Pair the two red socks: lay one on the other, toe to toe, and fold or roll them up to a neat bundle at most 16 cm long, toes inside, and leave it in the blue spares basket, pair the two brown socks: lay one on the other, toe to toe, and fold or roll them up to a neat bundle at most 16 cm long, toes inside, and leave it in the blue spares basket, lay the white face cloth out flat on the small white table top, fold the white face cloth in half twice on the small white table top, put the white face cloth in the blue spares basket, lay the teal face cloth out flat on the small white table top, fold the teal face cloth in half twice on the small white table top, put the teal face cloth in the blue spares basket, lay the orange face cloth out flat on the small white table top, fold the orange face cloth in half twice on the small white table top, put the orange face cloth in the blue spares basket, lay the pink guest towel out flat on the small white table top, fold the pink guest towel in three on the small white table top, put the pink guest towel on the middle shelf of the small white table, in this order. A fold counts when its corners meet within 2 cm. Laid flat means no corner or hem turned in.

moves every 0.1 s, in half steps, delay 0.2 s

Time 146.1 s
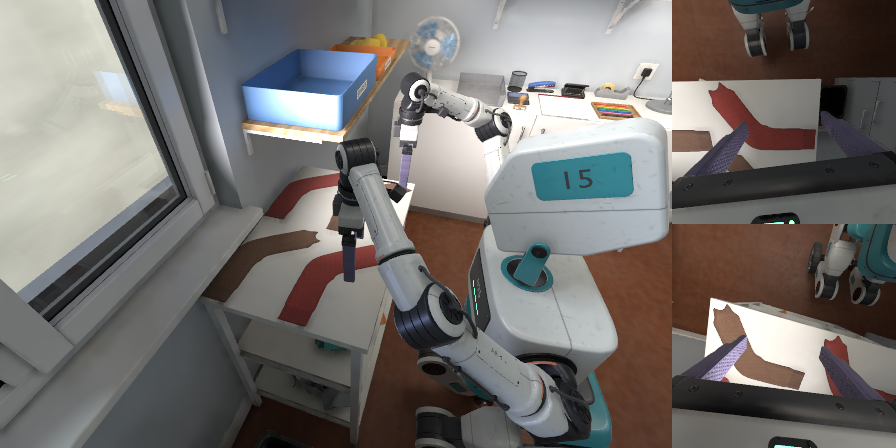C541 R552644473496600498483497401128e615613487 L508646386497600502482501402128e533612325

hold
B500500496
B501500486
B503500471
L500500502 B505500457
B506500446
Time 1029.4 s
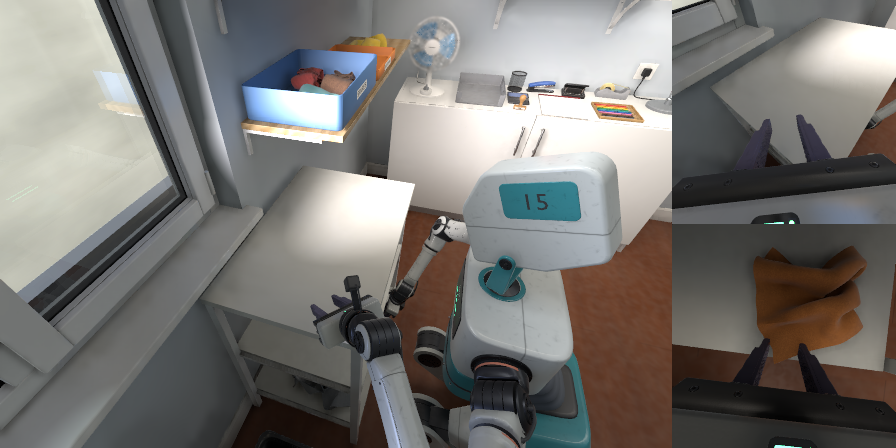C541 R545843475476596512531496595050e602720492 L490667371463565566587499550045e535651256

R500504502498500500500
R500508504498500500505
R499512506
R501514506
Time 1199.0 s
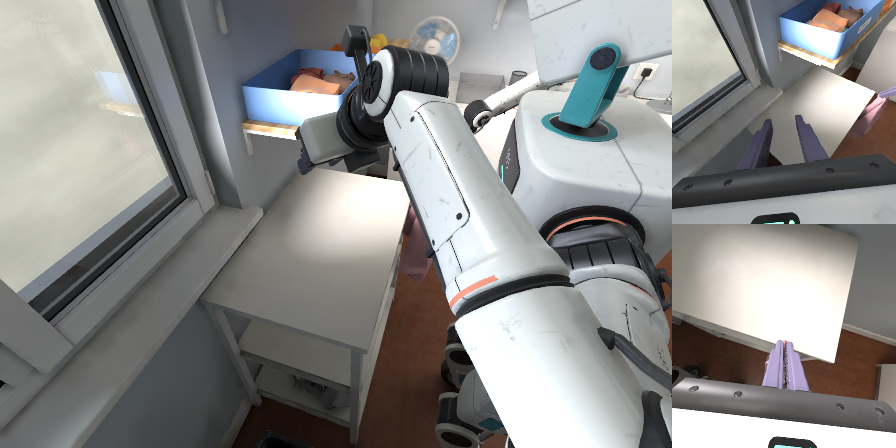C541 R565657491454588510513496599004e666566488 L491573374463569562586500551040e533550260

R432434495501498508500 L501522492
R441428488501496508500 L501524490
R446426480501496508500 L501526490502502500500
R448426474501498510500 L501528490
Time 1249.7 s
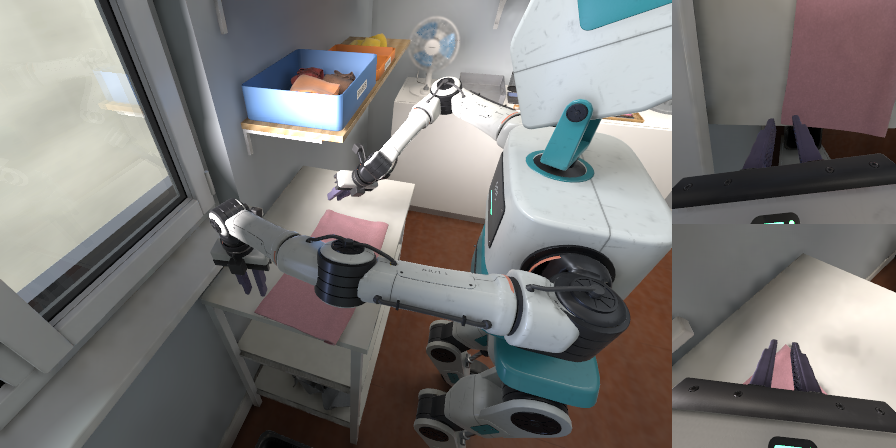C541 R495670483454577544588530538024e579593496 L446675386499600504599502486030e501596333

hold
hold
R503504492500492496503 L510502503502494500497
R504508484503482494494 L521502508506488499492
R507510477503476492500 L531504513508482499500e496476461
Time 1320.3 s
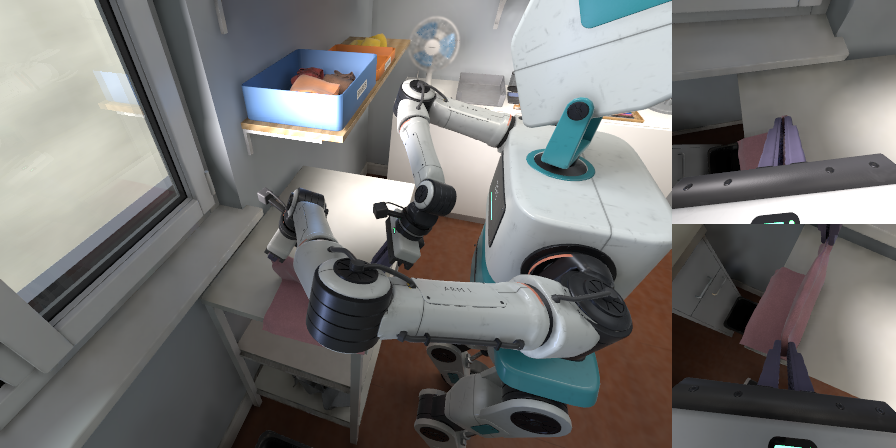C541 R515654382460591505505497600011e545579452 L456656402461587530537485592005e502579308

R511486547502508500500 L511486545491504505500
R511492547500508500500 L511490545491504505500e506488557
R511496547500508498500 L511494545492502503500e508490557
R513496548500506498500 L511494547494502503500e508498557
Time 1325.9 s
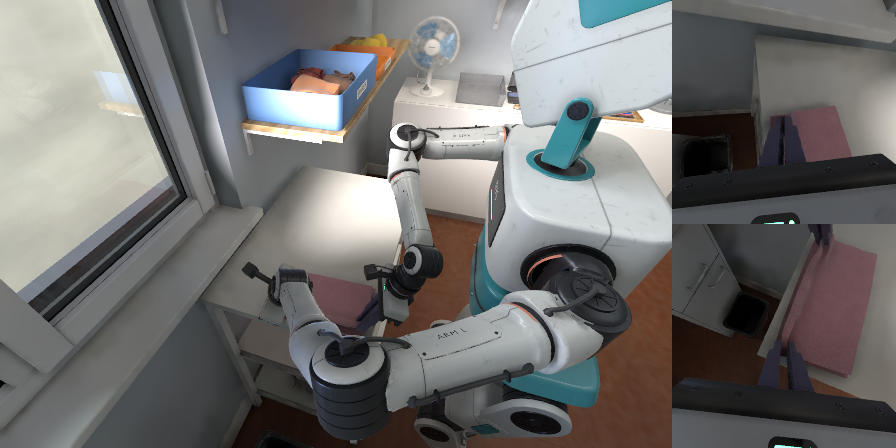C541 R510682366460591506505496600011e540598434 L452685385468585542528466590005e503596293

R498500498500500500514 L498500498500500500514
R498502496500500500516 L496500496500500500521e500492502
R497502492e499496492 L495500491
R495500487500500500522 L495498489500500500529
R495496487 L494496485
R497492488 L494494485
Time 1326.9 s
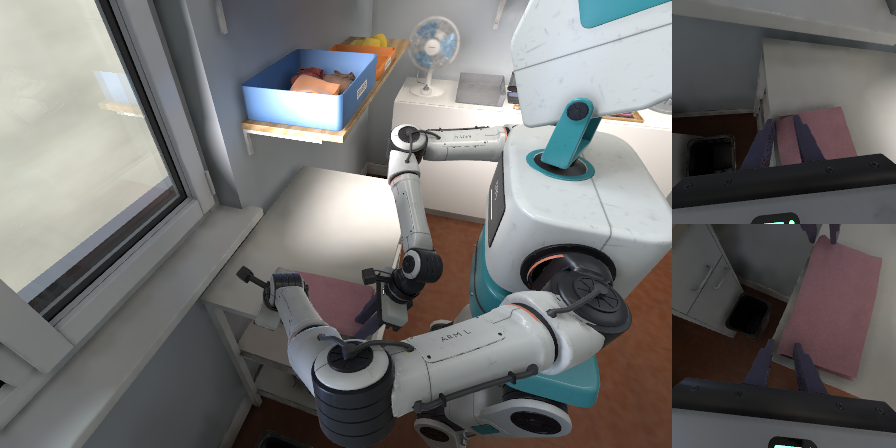C541 R509681362460591506505495600033e540597430 L450683381468585542528467590034e504594290

R498452498 L499450494
R500454504 L500450502
R499470506 L502470504
hold
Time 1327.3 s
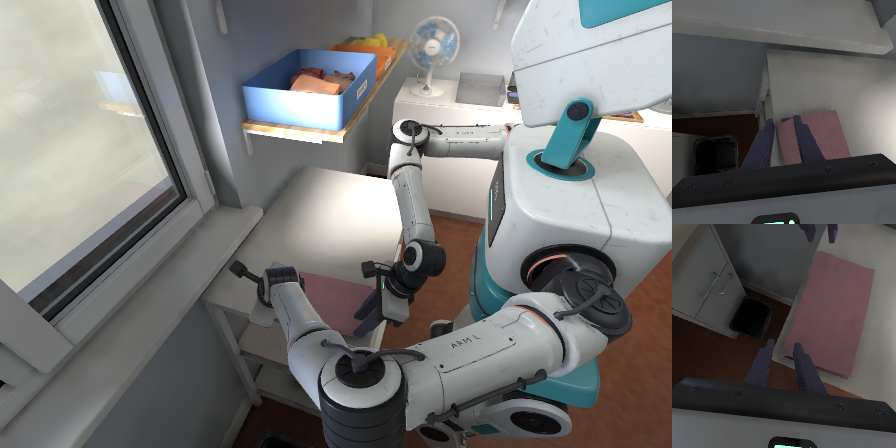C541 R508672360460591506505496600033e540593430 L449674378468585542529467590034e505590286

hold
hold
R500500502500500500503 L502500504498508500503
R499500506500500498495 L503500508494516501495
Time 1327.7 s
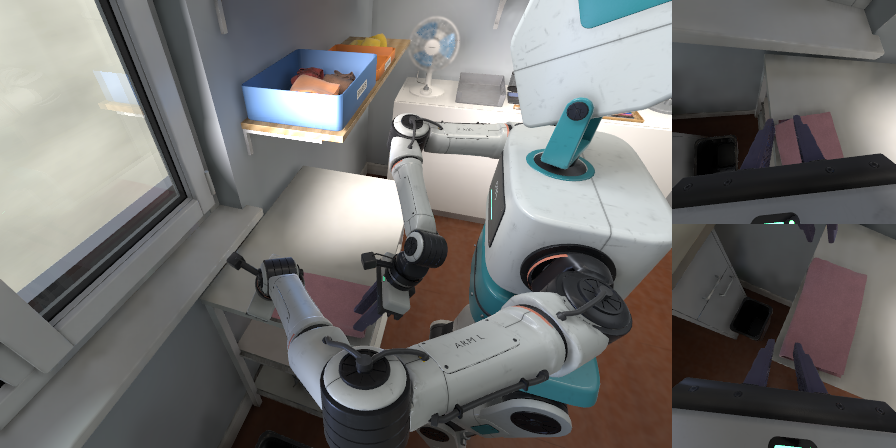C541 R508668361460591506505496600033e540591431 L449670378468585542528467590034e506588286

R497500510 L507502513492522501500
R497502512498502498489 L508502517490528501492
R499504512498502496500 L508502517490530501500
R499504512500500496497 L508502517490532501500
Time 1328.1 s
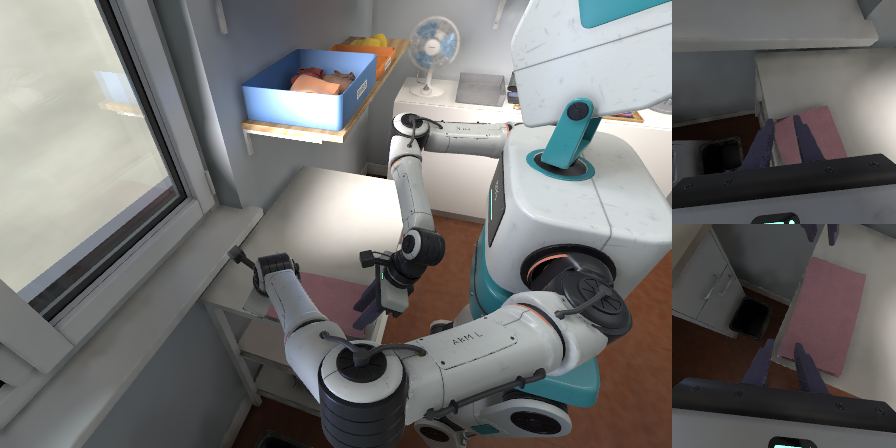C541 R508668362461592506505496600031e540591432 L450670381473587541541471587034e505589287

R499504512500500496500 L508504515490532503500
R499506514500502496500 L508506515490530503500
R496506516498502496500 L506506515490530503494
R496506516498500496495 L506508515490530503491
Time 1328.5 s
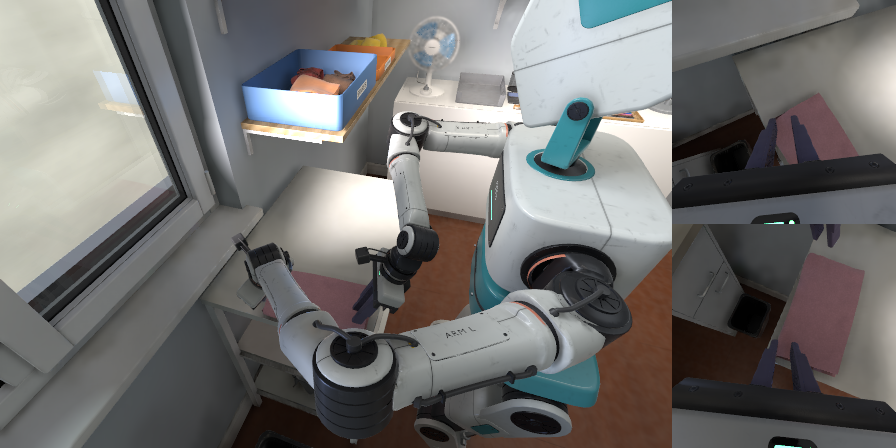C541 R507669365464593506506496600022e540592436 L453671385483590539563479575026e503591293

R499506514500500496500 L508508515490530503500
R499508514500502496497 L510508515490530503500
R498508516500502496500 L510508517490530503500
R498506516500500496497 L510512517490530503495e492504535
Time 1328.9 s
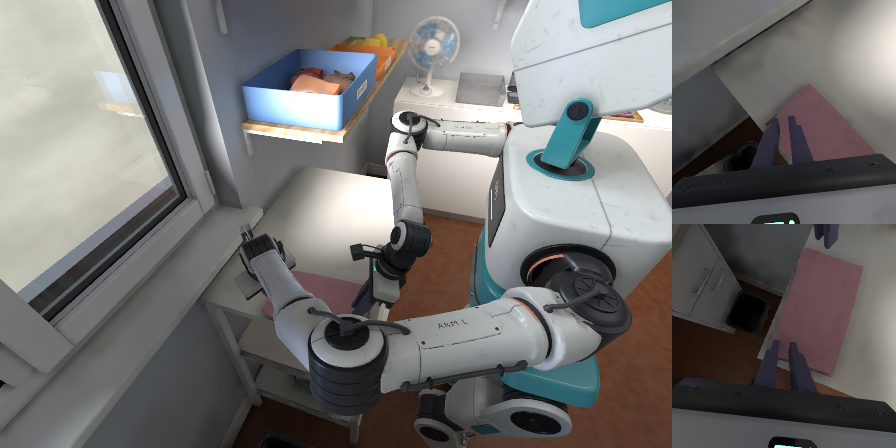C541 R507671368467594506507496600014e540592438 L454673387489593536577486562017e502592298

R498508516498500496500 L510514517490530503500e494500536
R497508514499502494500 L510512515490530503500
R496510516501502494500 L508512515492532503500
R498512518500502496497 L508512515492532503496
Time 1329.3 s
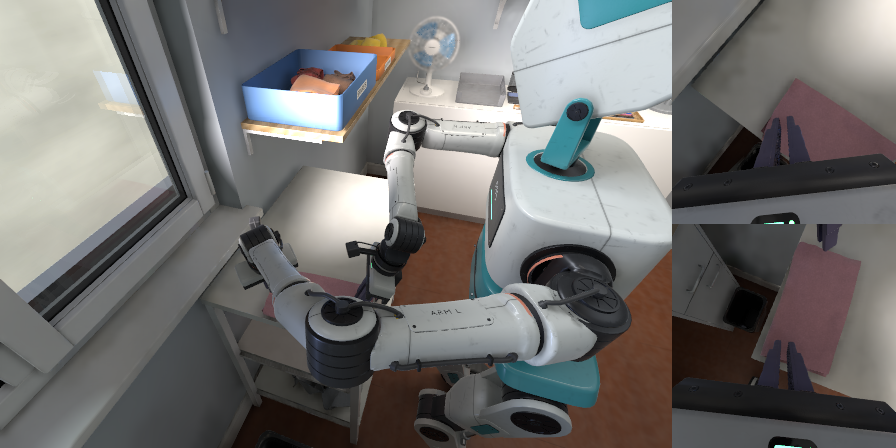C541 R506672372470595506507497600011e541593442 L457676391494595530590492543012e500593305

R498516518500502496500 L508512515490530503500
R498516516499500494500 L510514515489530505500
R498520516499500494500 L510520515491530505500
R496524518500502496493 L511524513492530503495
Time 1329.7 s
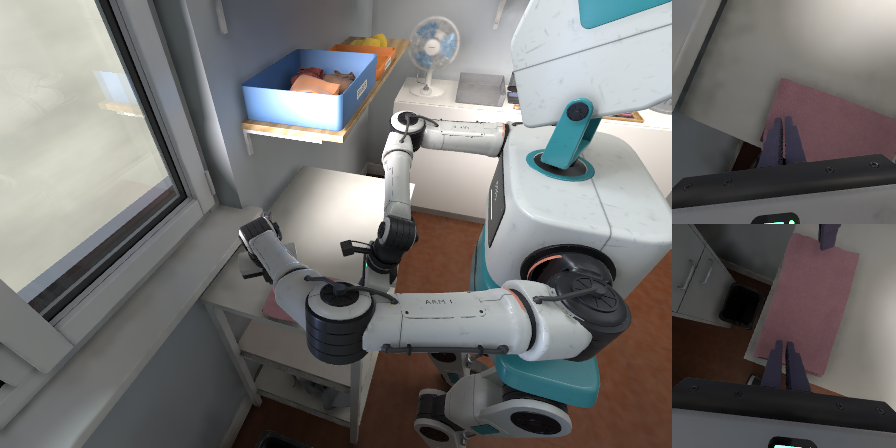C541 R506675375474596506508496600007e541595444 L459678394499597524598496521006e499595313

R498530518500502496500 L512528515490530503500
R498530520499502494500 L512532515489530505500
R498524518 L509528513492524503500
R499518514500500496500 L505522509494516501500
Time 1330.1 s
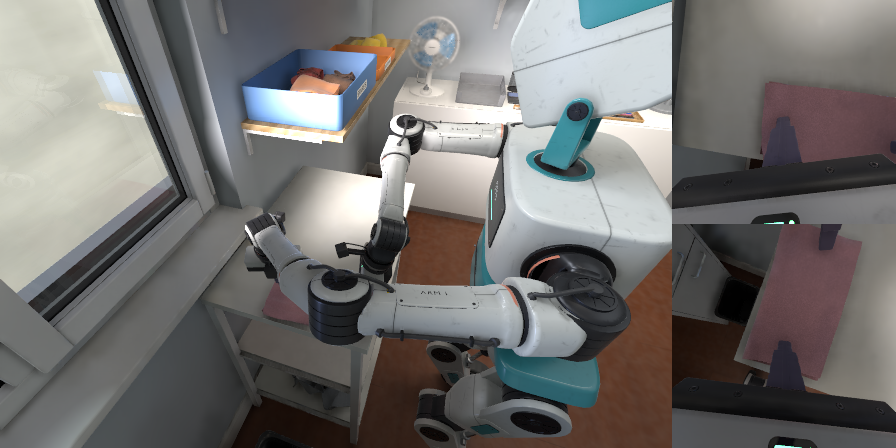C541 R505681379478597506509496599000e542598447 L462684397501599517600500497000e499598321

R499510506500500498500 L502512504498508502500
hold
R500500500
hold
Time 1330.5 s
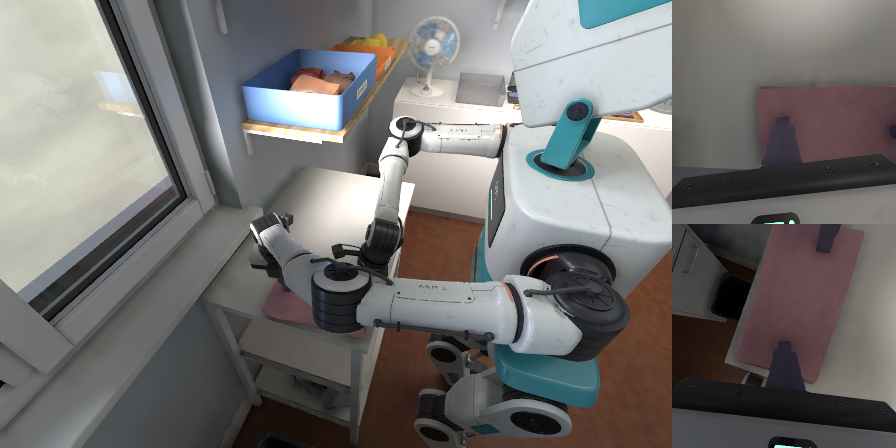C541 R505685382480598506510496599000e542600449 L463688399501599514599501486000e500601326

L500500500
hold
R500502500
L500502500
R500502500
R500502500 L500504500
hold
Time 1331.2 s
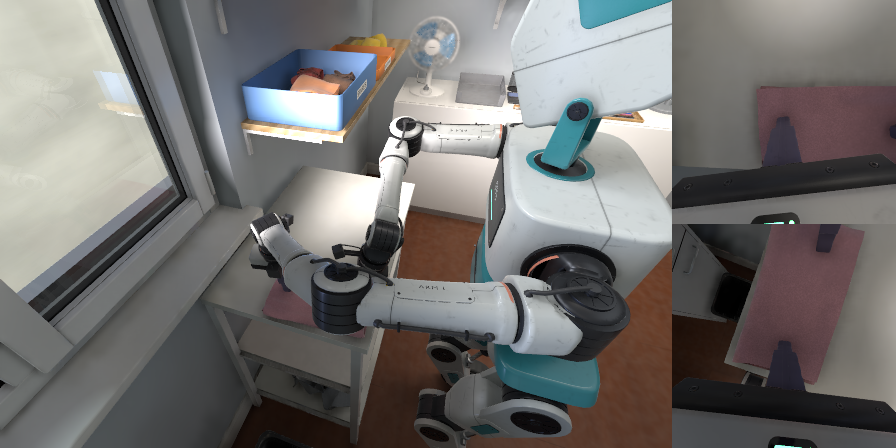C541 R505685382480598506510496599000e542601449 L463688398501599514599501487000e500601326

R500504500
R500504502 L500502500
R503502512500494500500 L502504504500494500500
R505502527500488500500 L501502508500488500500
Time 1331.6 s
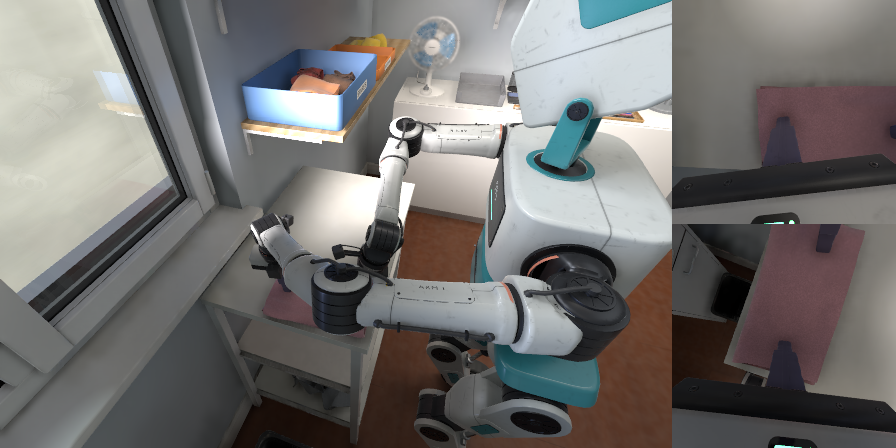C541 R505685382480598506510496599000e542601449 L463688398501599514599501487000e500601326

R508502541500482500500 L503500510500484500500
R511502549500478500500 L505502513500480500500
R511502551500478500500 L504502515500476500500
R511502551500478500500 L504502515500476500500
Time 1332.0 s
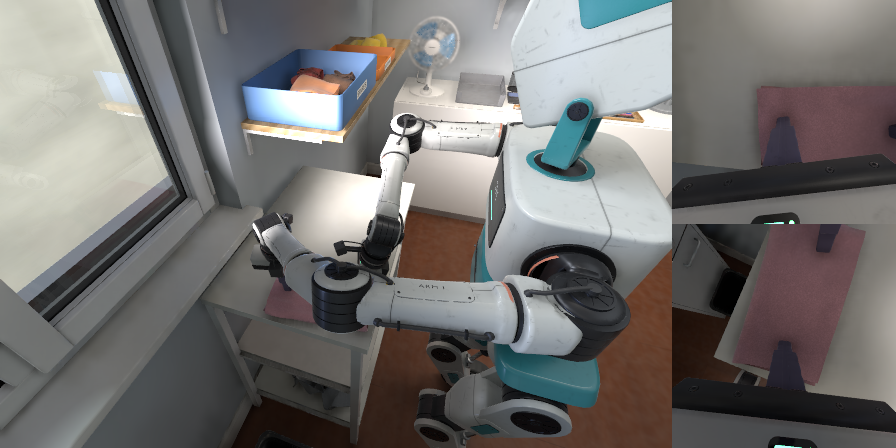C541 R506686387479598504501496600000e544600455 L464689400500599514600501495000e500601327

R511504551500476498500 L504502515500476500500
R511504551500476498500 L504502515500476500500
R511502551500476500500 L506502515500476500500
R508502553500476500500 L511502513500476500500
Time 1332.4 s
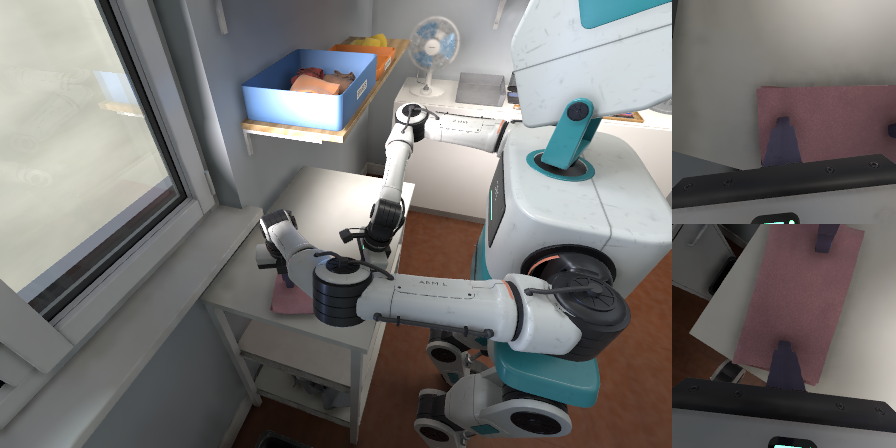C541 R509686398479598500484496599000e550599468 L465689403497599513599501513000e500600329

R508502553502476498500 L513502513500476500500
R509502551502476498500 L515502512500476500500
R509502551500476500500 L517502510500476500500
R510502553500476500500 L519502510500476500500
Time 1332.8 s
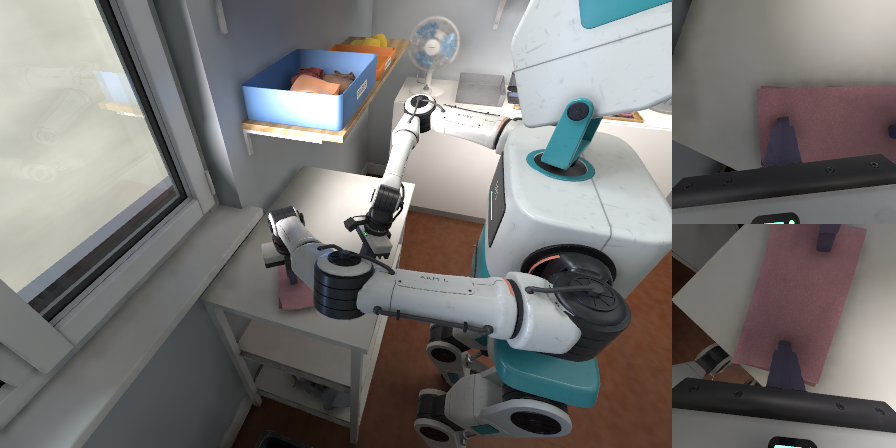C541 R511686409479598496465496594000e557597479 L466689406494599512595501531000e501598331

R510502553500476500500 L523502512500476500500
R511502551500474500500 L525502513500476500500
R509502551500474500500 L525502511500474500500
R509502551500474498500 L525502511500474500500
